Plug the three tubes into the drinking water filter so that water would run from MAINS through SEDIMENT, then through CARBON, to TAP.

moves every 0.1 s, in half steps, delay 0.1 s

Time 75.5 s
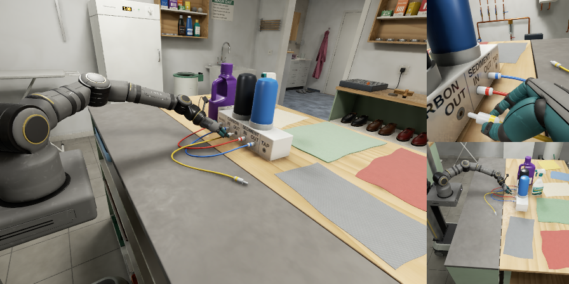C525 R517589457569564535544501410003t514528604i514550606m506538553e406542427

R507500501
R510500502
R513500503
R510500502
R508500503
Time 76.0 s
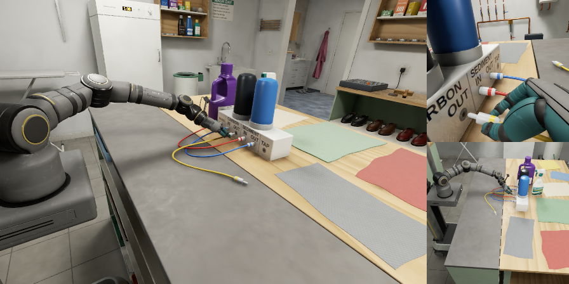C525 R518589458569564535544501410003t514528604i514550606m506538553e407542426

R508500503
R508500503
R510500502
R508498503
R510496502500498500500
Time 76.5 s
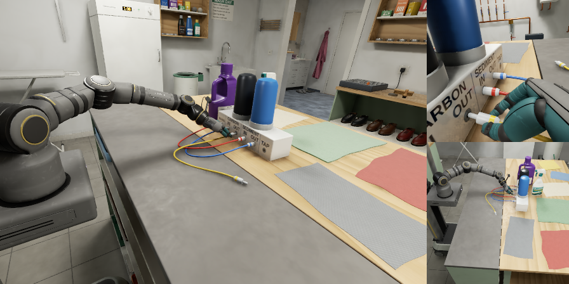C525 R520589459569564535544501410003t514528604i514550606m506538553e410543426

R507494501500496500500
R507494501
R507494501
Rt503514495i502486495
Rt503516494i502484494
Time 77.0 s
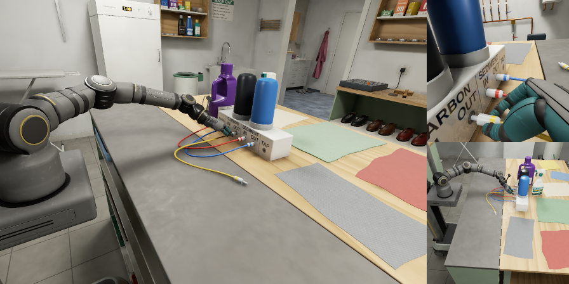C525 R521588459568564536546501411003t513528604i514550606m506538553e411543425

Rt504519492i503481492
Rt504521491i504479490
Rt504522490i504477489
Rt504523490i504475488
R503500501
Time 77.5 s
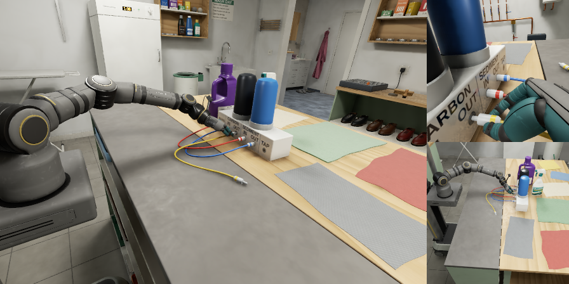C525 R521588459568564536546501411001t513530604i514550606m506538553e411543425

R505500504
R505498506
R509498509
R512498510
R512500510
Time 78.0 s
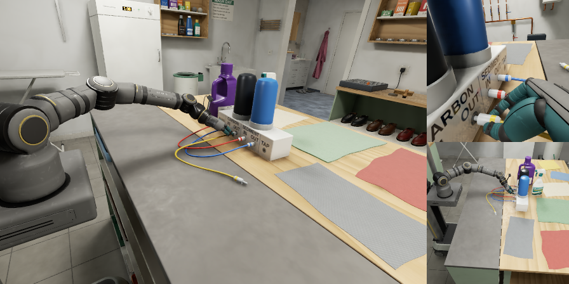C525 R522588460568564535545501411001t513529604i514550606m506538553e412544425

R512500510
R514500511
R514500511t506523489
R514500511
R511500508
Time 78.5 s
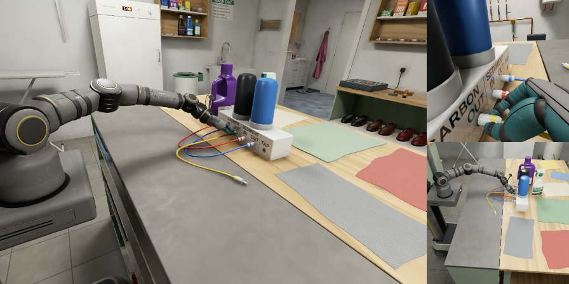C525 R524588461568564535545501411001t512530604i514550606m506538553e415545424

R510500506
hold
R510500506
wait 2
R505502502
R502502499t507522490
R499502498
